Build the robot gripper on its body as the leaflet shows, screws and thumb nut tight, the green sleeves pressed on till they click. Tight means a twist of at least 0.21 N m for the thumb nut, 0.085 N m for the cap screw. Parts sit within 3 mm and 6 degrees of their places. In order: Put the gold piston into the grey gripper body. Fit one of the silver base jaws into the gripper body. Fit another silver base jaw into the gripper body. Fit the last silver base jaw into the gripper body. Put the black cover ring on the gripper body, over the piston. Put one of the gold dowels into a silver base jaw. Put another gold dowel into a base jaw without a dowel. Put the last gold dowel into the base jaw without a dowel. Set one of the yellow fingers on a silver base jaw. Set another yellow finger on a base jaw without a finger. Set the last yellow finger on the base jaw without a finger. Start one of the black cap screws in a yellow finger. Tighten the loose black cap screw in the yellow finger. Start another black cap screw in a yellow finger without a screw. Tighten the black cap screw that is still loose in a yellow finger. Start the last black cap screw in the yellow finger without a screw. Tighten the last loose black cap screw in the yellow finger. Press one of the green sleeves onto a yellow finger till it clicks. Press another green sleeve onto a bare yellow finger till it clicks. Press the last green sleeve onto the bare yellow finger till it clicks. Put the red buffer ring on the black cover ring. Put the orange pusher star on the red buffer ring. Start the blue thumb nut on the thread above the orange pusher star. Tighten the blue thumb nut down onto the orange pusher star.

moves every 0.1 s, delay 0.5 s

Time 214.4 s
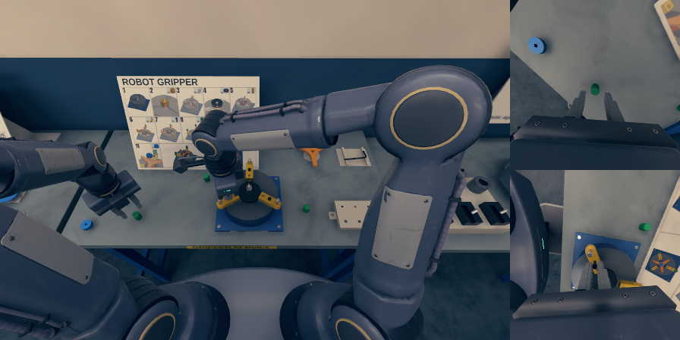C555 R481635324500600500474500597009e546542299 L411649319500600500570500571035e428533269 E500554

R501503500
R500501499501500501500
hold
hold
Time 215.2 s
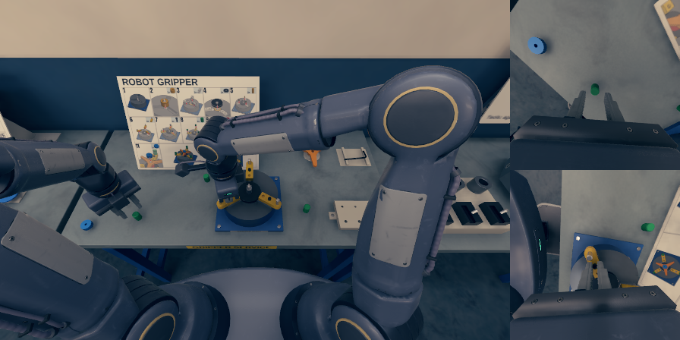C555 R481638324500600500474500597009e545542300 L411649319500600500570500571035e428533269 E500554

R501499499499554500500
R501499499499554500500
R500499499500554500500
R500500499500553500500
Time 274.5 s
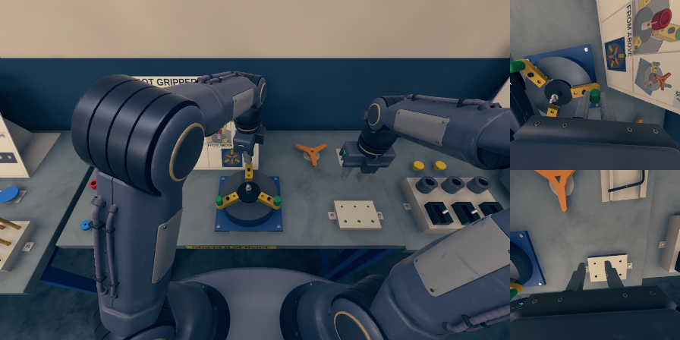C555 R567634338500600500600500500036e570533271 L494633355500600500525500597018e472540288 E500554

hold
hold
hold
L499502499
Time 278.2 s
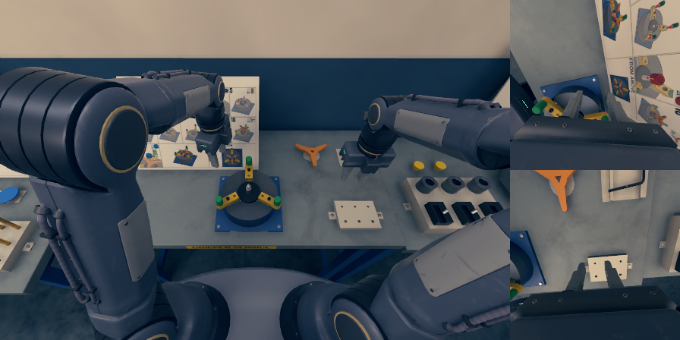C555 R567634338500600500600500500036e571533271 L469632354500600500530500595046e458536286 E500554

L442506496500503501500
L443506496501503501500
L444506496501503500500
L443507496500503500500
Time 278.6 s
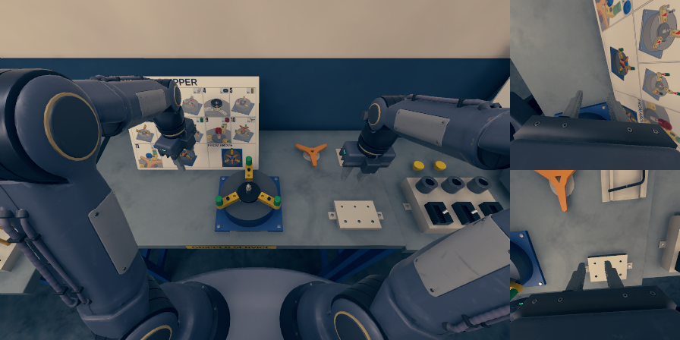C555 R567634338500600500600500500036e571533271 L445635352500600500535500594046e447535286 E500554

L442507496500504500500
L443507496500504501500
L444506496500503501500
L444506496500503500500
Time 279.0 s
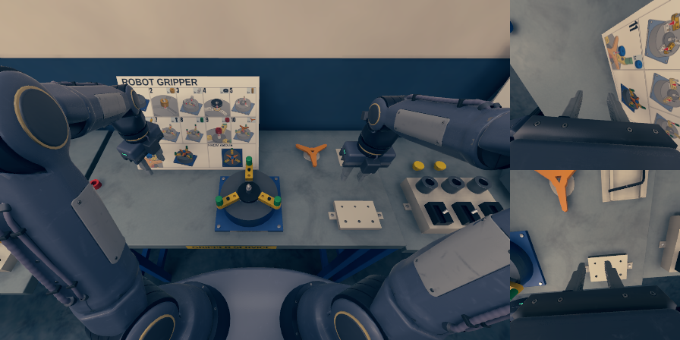C555 R567634338500600500600500500036e571533271 L421638351500600500540500592046e437537287 E500554

L443506496500503500500
L449508496500503501500
L461513497501502501500
L477515498
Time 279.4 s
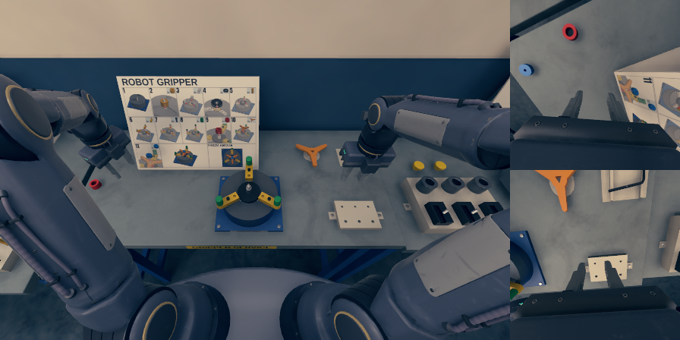C555 R567634338500600500600500500036e571533271 L396641349500600500544500590046e429541291 E500554

L491510499500501500500
L499505500
hold
hold
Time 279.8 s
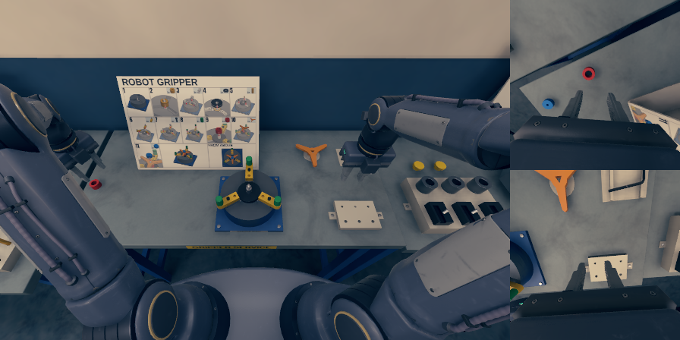C555 R567634338500600500600500500036e571533271 L373644348500600499549500587046e419548297 E500554

hold
hold
hold
L502499499
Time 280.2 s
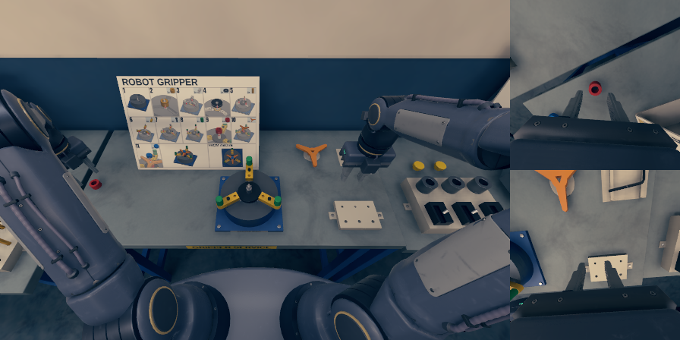C555 R567634338500600500600500500036e571533271 L367649347500600499550500587046e415552300 E500554

hold
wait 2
L500511498
L499522498
L500524499e498511511
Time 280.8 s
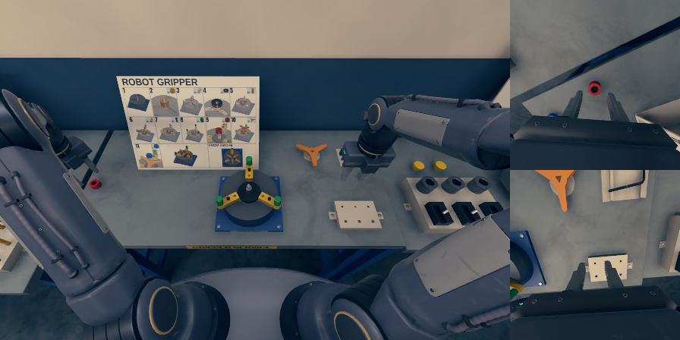C555 R567634338500600500600500500036e571533271 L367649348500600499550500587046e415551300 E500554

L500519500e500509510
L501511499
hold
hold
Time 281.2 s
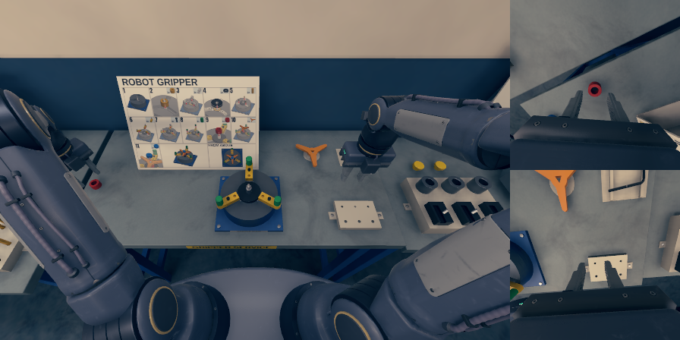C555 R567634338500600500600500500036e571533271 L367652347500600499550500587046e415552301 E500554

L500499499501500500460
L500499499501500500460
L500499499500500501460
L500499499500500501460
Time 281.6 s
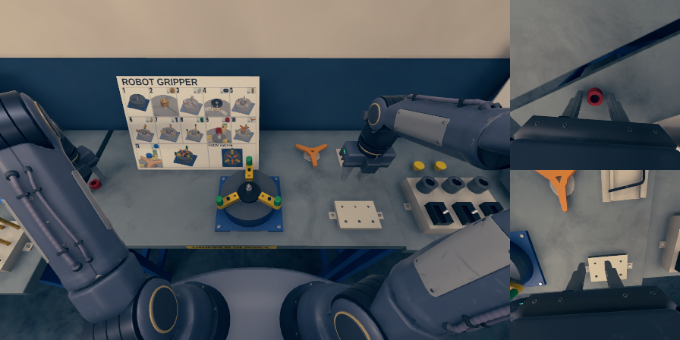C555 R567634338500600500600500500036e571533271 L367659347500600499550500587046e414556304 E500554

L501499499500500500500
hold
hold
hold
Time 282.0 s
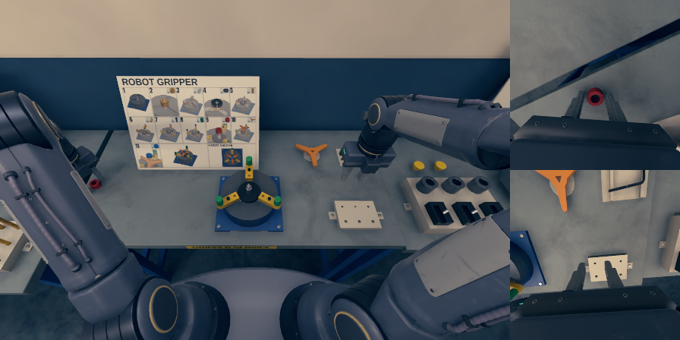C555 R567634338500600500600500500036e571533271 L367659347500600500550500587033e414555304 E500554

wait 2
L509488498
L521477497
L537476495
R501500499 L549483493
L555486493
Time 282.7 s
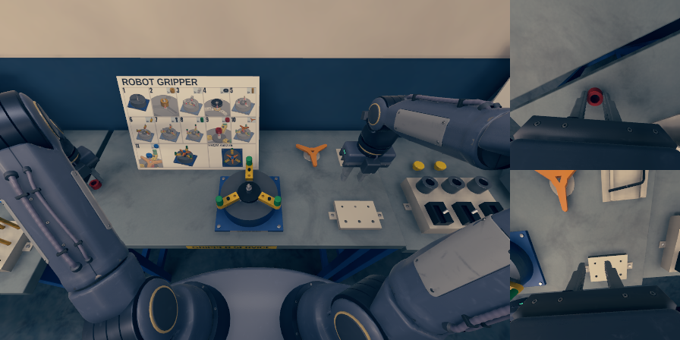C555 R567634338500600500600500500036e571533271 L367659347500600500550500587028e414555304 E500554

L557486492
L555487492
L556487492
L555487492
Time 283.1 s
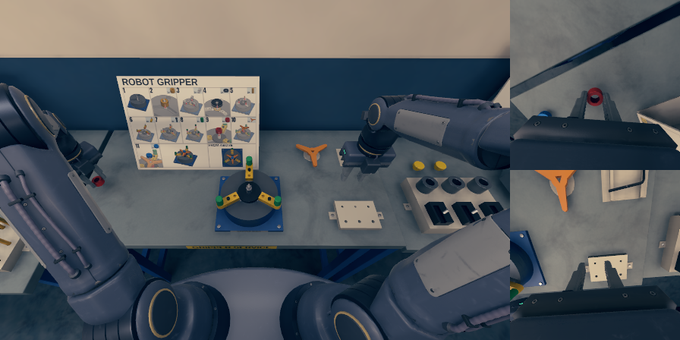C555 R567634338500600500600500500036e571533271 L375653346500600500550500587028e419549299 E500554

L556487492
L556487492
L555487493
L555487493
